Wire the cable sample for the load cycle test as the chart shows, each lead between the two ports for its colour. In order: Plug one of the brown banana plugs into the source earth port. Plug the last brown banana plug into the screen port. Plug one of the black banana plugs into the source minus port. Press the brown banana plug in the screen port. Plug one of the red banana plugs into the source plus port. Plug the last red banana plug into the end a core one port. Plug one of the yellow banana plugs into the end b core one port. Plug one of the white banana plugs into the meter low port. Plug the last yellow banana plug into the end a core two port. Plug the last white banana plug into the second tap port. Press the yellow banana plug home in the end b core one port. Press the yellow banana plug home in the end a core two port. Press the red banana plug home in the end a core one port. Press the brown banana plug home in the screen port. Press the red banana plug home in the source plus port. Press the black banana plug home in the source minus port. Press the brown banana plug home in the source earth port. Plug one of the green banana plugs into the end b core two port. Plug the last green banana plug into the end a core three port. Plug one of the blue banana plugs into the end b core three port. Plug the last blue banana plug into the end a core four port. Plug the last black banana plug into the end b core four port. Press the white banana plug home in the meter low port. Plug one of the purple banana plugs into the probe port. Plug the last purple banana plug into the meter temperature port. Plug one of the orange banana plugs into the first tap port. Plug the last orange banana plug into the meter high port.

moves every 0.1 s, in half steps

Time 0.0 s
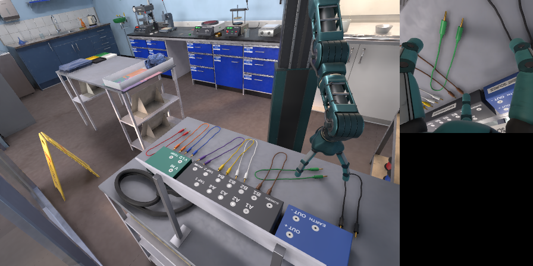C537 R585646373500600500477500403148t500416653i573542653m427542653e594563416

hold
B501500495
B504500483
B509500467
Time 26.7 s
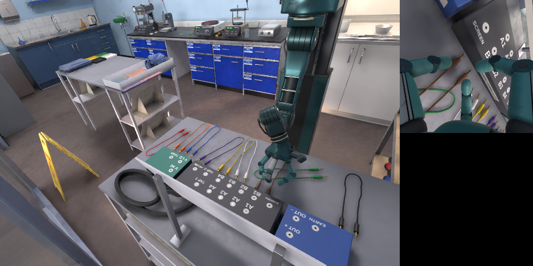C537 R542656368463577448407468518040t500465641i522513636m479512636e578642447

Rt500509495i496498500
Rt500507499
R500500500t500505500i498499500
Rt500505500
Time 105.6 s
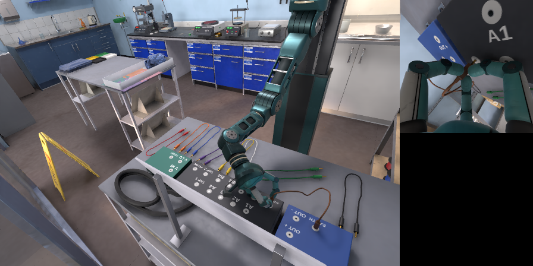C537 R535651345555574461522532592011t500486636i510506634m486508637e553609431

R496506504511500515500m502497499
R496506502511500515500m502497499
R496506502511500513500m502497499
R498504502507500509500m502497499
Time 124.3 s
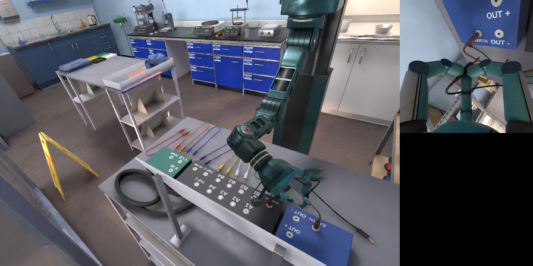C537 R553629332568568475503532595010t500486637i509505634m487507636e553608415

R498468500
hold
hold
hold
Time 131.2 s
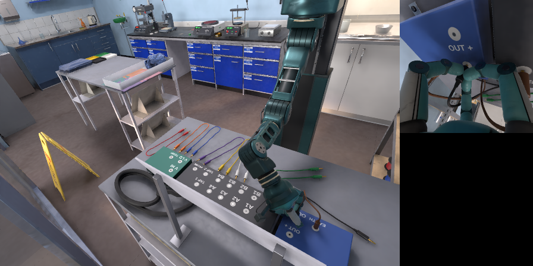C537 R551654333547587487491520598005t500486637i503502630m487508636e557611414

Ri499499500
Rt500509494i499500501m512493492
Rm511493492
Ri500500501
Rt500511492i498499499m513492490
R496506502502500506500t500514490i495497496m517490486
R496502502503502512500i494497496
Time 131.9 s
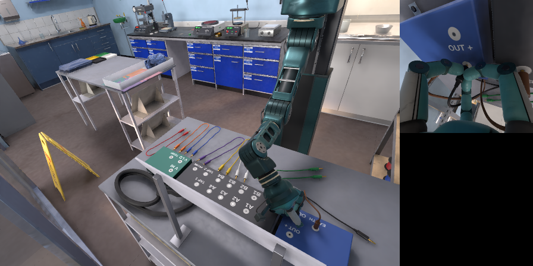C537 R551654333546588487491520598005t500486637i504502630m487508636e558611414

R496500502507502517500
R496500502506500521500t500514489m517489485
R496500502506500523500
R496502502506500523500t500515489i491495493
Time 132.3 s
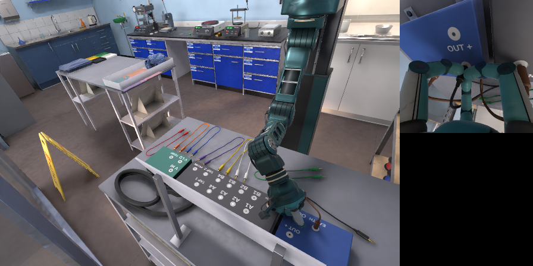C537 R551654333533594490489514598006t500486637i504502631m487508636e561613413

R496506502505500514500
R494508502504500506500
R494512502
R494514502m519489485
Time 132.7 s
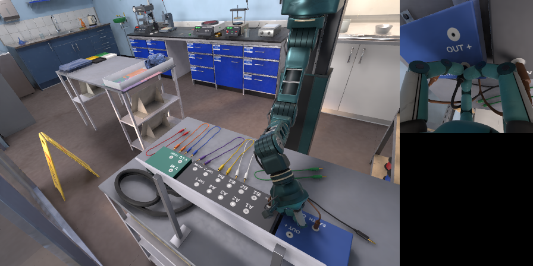C537 R550654333527596492488512599006t500486637i504502632m487508636e563613413

R494516502
hold
hold
hold
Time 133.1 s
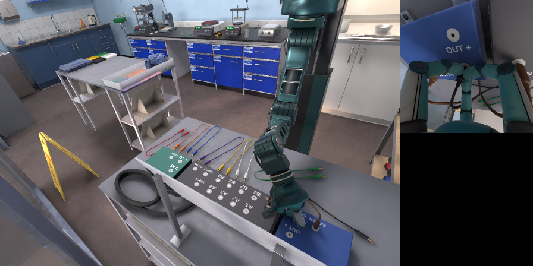C537 R550655333527596491488512599005t500486637i503502631m487508637e563613413

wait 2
R496510502t500513492i495497496m516491489
R498506500t500511493i497498498m513492491
R498500500t500510494i498499499m512493492
R498496500t500509495i499500500m510494494
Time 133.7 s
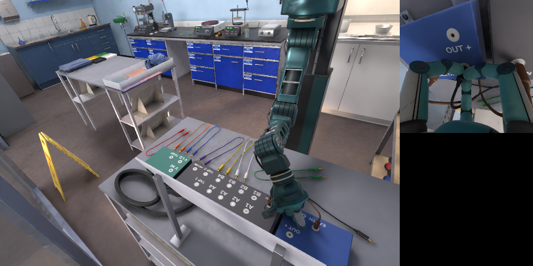C537 R550654333527596492488512599005t500486638i503502632m487508637e563613413

R498496500t500508495i500500501
Rm509495494
Ri501500501m509495494
Rm509495495
Rt500507496i501501501m508495495
Rt500503497i505503502m505497496
Rt500495499i511506503m498501498
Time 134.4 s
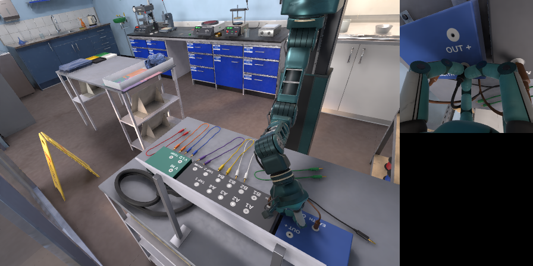C537 R550654333527596492488511599008t500486638i506504634m487508638e563613413

R498488500t500491498i515508503m493504498
R496474502t500490499i512507502m493504499
R496462504t500494499m494504500
R494456506500498502500m497502500
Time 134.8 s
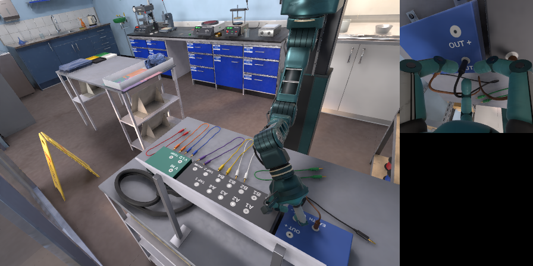C537 R549648334526596492488511599030t500476636i520511636m480512636e562612412

R489454509502496504500m499500500
R485456513502496506500
R481458517501496508500
R476464520501496508500
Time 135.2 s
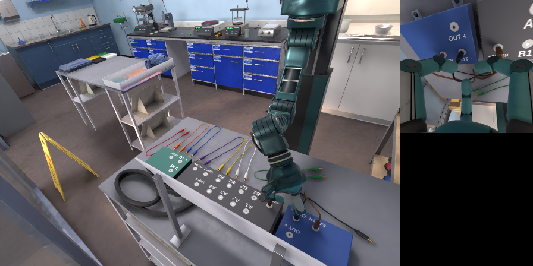C537 R546640336522597493485510598031t500476636i520512636m479512636e561610411

R468478524503496510500
R464492527503494510500
R466510527501494510500
R470526524501496508500
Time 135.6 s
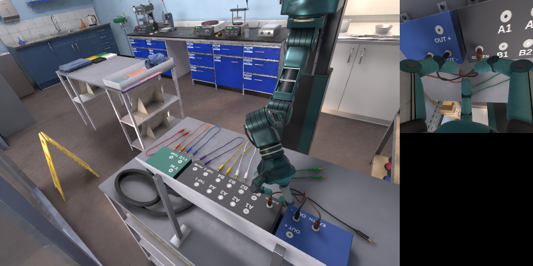C537 R539637342515599495481508598031t500476636i520512636m479512636e558610413

R477538518
R485544515
R491550511
R496548506
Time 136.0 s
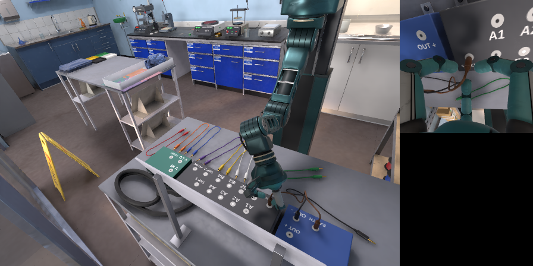C537 R535648346514599496480507598031t500476636i520512636m479512636e558614417

R500538502
R502524500
R502514500
hold
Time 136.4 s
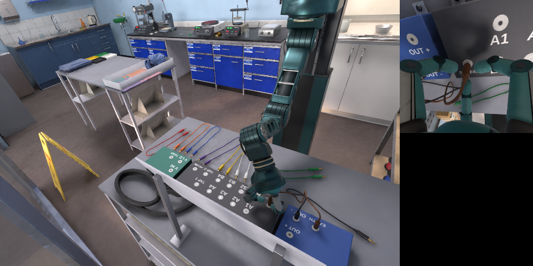C537 R535653346513599496480507598031t500476636i520512636m479512636e559616418

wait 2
R502500500t500505500i496497500m504498500
R504500500
Rt500505500i496497500m504498500
Rt500504500i496497500m504498500
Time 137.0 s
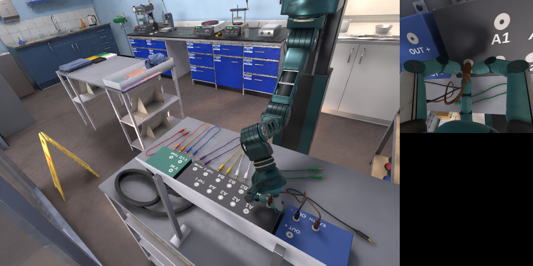C537 R536653346513599496480507598023t500480636i517510637m482510636e559617418

R500502500i496497500m504498500
R500506498t500503500i496497500m504498500
R500508498t500504500i495497500m504497500
R500506500t500504500i495497500m504497500
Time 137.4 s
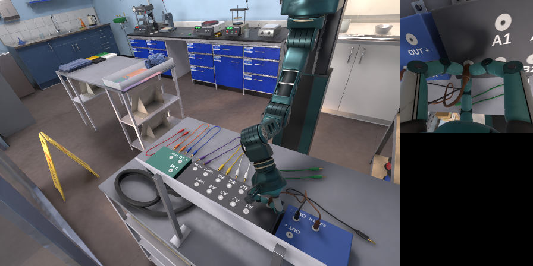C537 R536654345513599496480507598012t500485636i512507637m487507637e559617418

R500506500t500504500i501500500m504497500
R502508500t500499500i499499499m501500499
Rt500503497i493496495m507496495
Rt500508494i486492490m512493490
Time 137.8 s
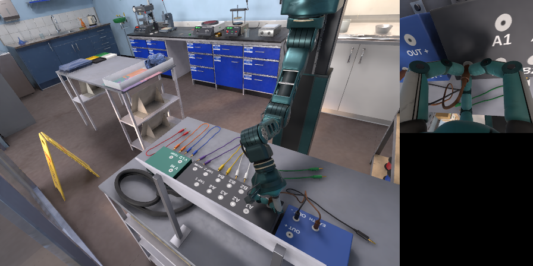C537 R536655346513599496480507598010t500487636i511507637m489506636e559617418

Rt500512491i482490485m516491486
Rt500511492m515491487
Rt500510493
hold
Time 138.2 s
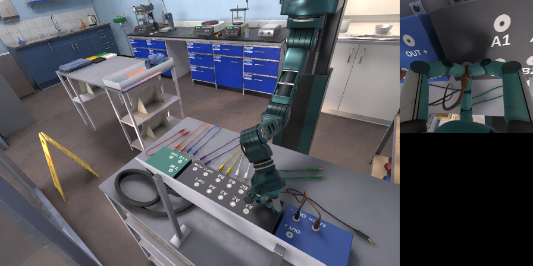C537 R535655346513599496480507598008t500488635i511506636m489506636e559617418

hold
R502504498
R502508498
R502512498
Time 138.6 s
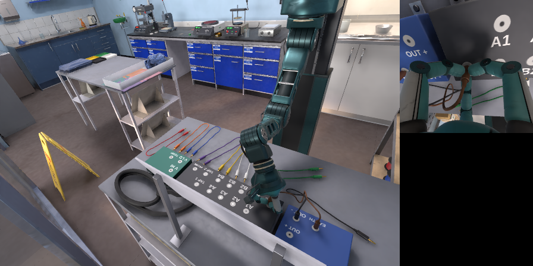C537 R535655346513599496480507598008t500488635i511506636m489506636e559617418

R502514498
hold
R502514498
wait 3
R502508498t500507495i486492490m513494491
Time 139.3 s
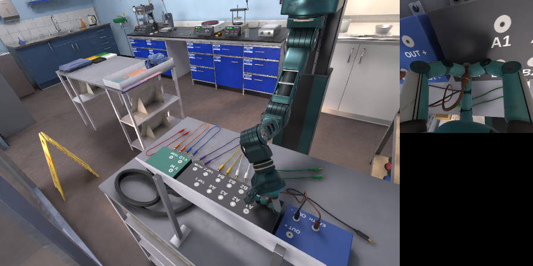C537 R535655346513599495480507598008t500488635i511506636m489506635e559617418

R502504498t500506497i488493492m510495494
R502500498t500504497i490494493m508496495
R502496498t500503498i491495494m507497496
Rt500503498i492495495m506498496
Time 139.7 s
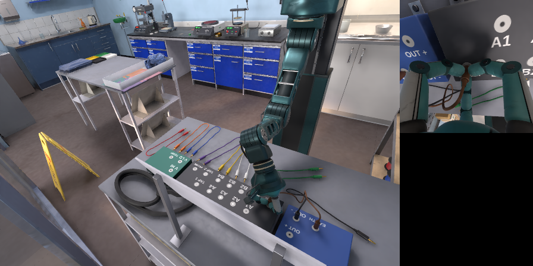C537 R535655346513599496480507598008t500487635i511506636m489506636e559617418

Rt500503498i493496495m506498497
Rt500502499i494496496m505499498
Rt500501499i495497496m504499498
Ri496498498m502500499
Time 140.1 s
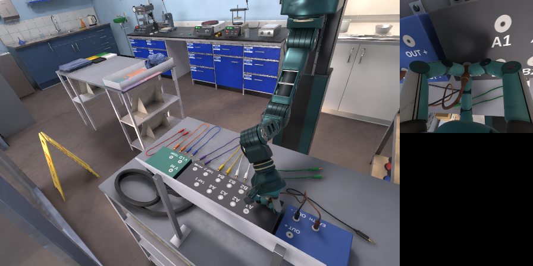C537 R535655346513599496480507598009t500487636i511506637m489506637e559617418

Rt500501499i499499499m501500499
R500498500t500500499i501500500m500500499
R498482502t500499500i501501500m499500500
R494462506t500498500i502501500m499501500
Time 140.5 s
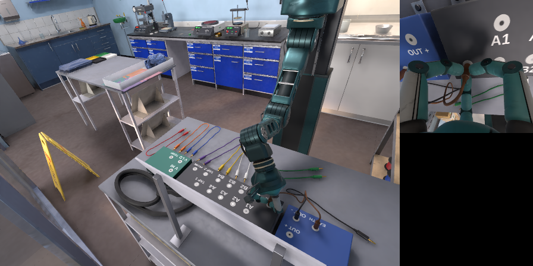C537 R535652346513599496480507598012t500486636i512507637m488507637e559617418

R487442515496500504500t500497500i502501500m498501500
R480434527491500507500t500494500i506503500m495503500
R475434538487500511500
R468440548483500513500
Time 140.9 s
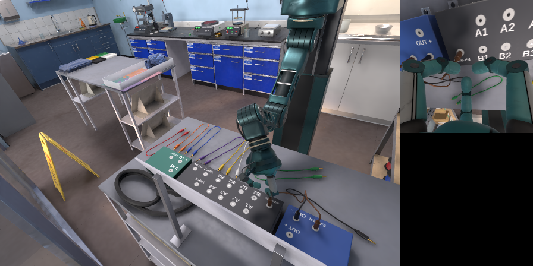C537 R531638352507599487479514597022t500480636i517510637m483510637e557618420

R464446555483500513500
R463452557485500511500
R470464548489500507500
R479478534494500506500
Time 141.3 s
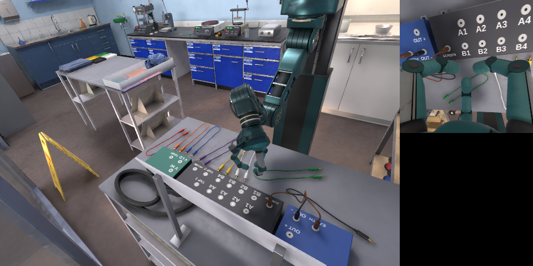C537 R523629363499597477478522595024t500479636i518510637m483510637e553622428

R489490517
hold
R500500500
R500500500500500500500
R500500500
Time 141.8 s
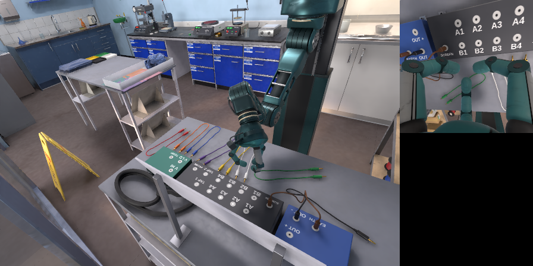C537 R523628364498597477478523595024t500479636i518510637m483510637e552622429

R498502502
R494502504500500502500
R486502505502500506500
R477504506501498510500
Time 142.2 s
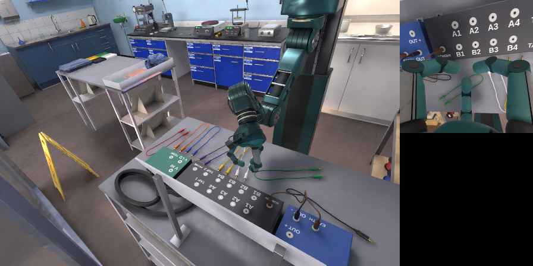C537 R520629365496597477477521595024t500479636i518510637m483510637e552622429

R469504510503498512500
R461506513503498516500
R453504516504498520500
R446506522506496523500
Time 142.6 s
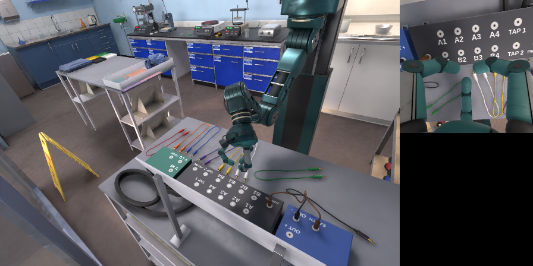C537 R511630368484596480473515595024t500479636i518510637m483510637e551622430

R440504525506496525500
R433504531508494527500
R427504536510494529500
R425502540512492531500
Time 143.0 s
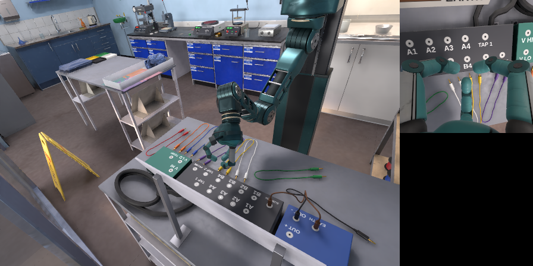C537 R496631375465593485467503594024t500479636i518510637m483510637e548621433

R420500544515492535500
R418498550519490536500
R415496556521488536500
R413494559523486536500
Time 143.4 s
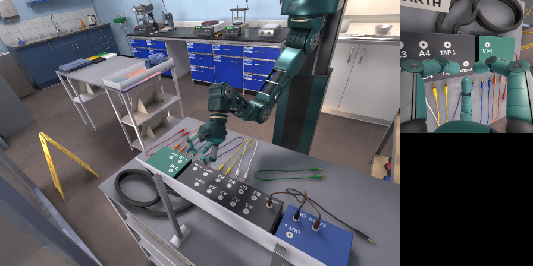C537 R477630387443582493461480590024t500479636i518510637m483510637e545621436

R415492566527486536500
R416488570531484537500
R418488572533482535500
R422488576538480533500
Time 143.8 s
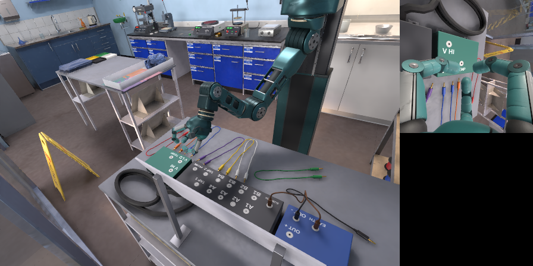C537 R461628401426568502459454579024t500479636i518510637m483510637e541620441

R426488578540478529500
R431488581544476526500
R435490581546474524500
R441492584549472520500
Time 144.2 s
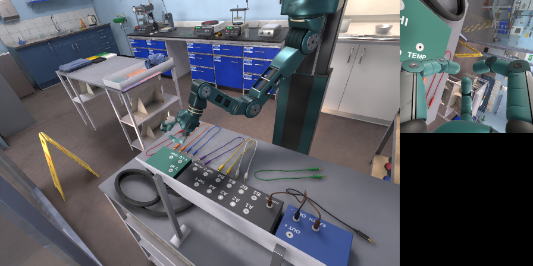C537 R444625421413549506459422547024t500479636i518510637m483510637e537620447

R449496584551472514500
R455500587553470510500
R463506585554468504500
R470510582554466500500
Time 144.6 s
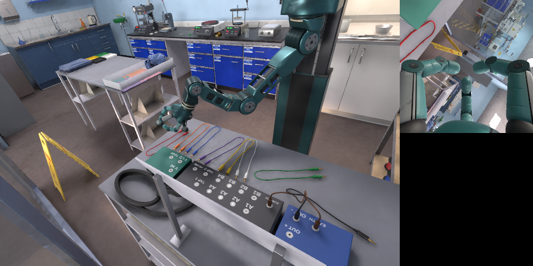C537 R435625439409542503458409503024t500479636i518510637m483510637e534619454

R477510562550462496500
R488506527547454494500
R497502488541444493500
R505502460537438493500
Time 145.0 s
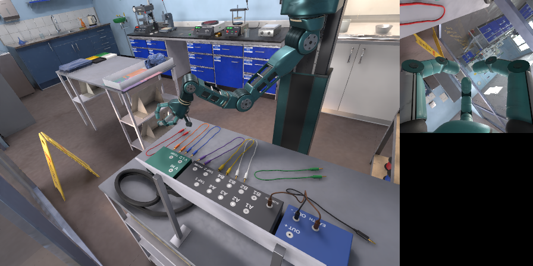C537 R433626442414548484462417458024t500479636i518510637m483510637e531618458

R510502453535436493500
R516502455533436493500
R521504464535436493500
R524510472535438491500
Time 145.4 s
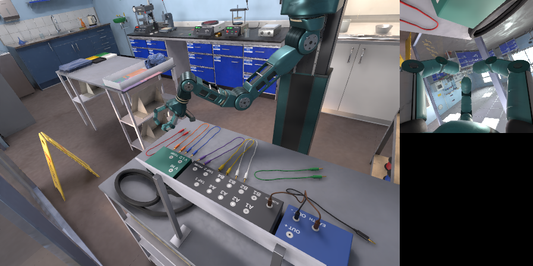C537 R437628433431560460486434426024t500479636i518510637m483510637e529615457

R523514482537440487500
R518518495537442485500
R515522507539444483500
R515524519540446481500
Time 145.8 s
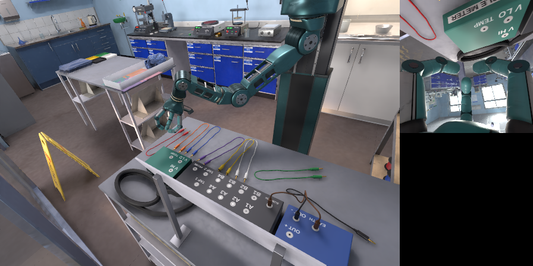C537 R441633432458579456515458411024t500479636i518510637m483510637e526610457

R516520527538446481500
R518516531536448479500
R519512536536450479500
R521508540534452479500
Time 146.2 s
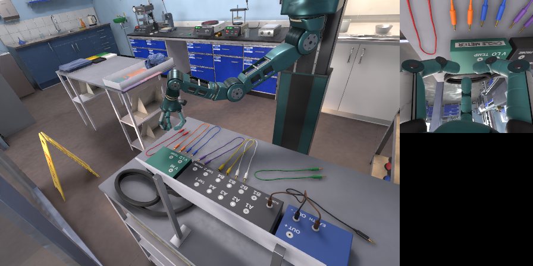C537 R446636440488594468544477413024t500479636i518510637m483510637e521603457

R521504544532454478500
R518500546530456478500
R518496546528458478500
R517494545526460478500
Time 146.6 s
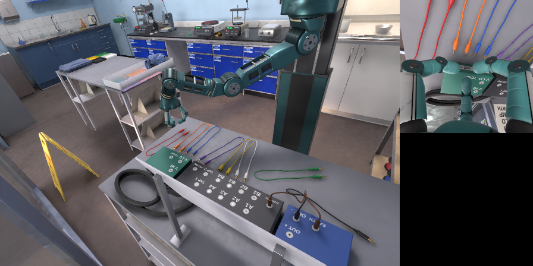C537 R450637449509599486565484426024t500479636i518510637m483510637e518597457

R515492545526462478500
R513488545524464480500
R511486543521468482500
R509486539520470481500
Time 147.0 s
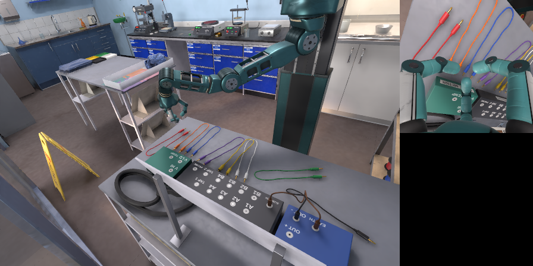C537 R454634461526596510581484444024t500479636i518510637m483510637e516591458

R507486535518472481500
R505486533515476485500
R504486528513480487500
R504486524511482487500
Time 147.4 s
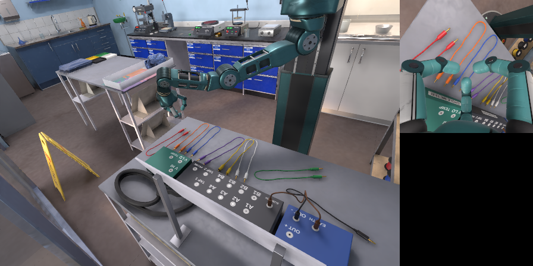C537 R455631467534591524587479456024t500479636i518510637m483510637e515587458

R502488520509484489500
R503492516507486492500
R501492514506490494500
R501496510504494494500
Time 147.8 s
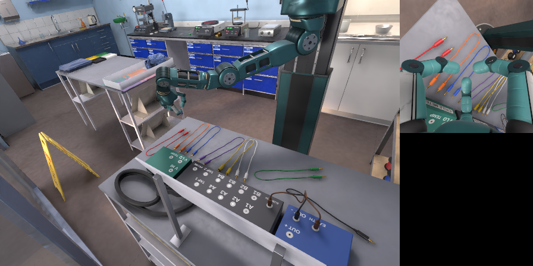C537 R456629472537587534590475464024t500479636i518510637m483510637e514585458

R500496504
R500498500500498500500
R500500500
hold
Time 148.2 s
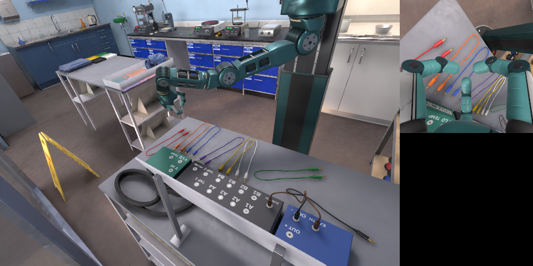C537 R456628472537586534590475465024t500479636i518510637m483510637e514585459

hold
hold
R500508500e500504500
R500520500e500518500
R502534500e498532498
